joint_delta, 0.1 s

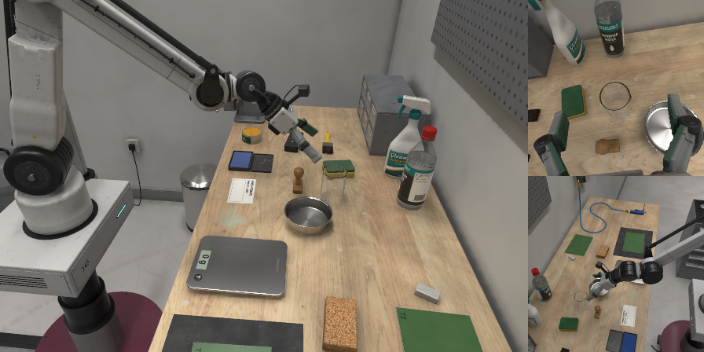R joints -16 15 129 -14 44 -161, 731 153 1057, 74 3 -67, 4 -100 0, 126. Torso joints 279. Camera 666 -751 1558, -7 83 -56, 100 10 1

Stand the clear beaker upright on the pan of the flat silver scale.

R500503505500500500500 T476
